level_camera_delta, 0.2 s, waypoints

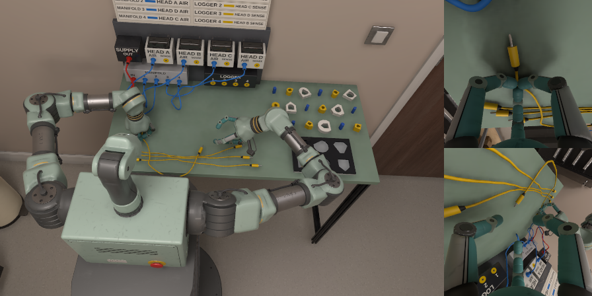R 49 1092 740, -76 64 11, -63 -77 10, 59, tips 0 -38 147, 32 19 146, -32 19 146. L -266 1174 776, 0 100 0, 92 0 40, 3, tips 0 8 133, 9 -5 134, -9 -5 134. Base. Camera 2035, 4 85 53, 100 -5 0

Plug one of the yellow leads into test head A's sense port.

R500500500500500500501t500500500i500500500m500500500 L500492499500499500497t500495497i494504496m507504496 B500500500
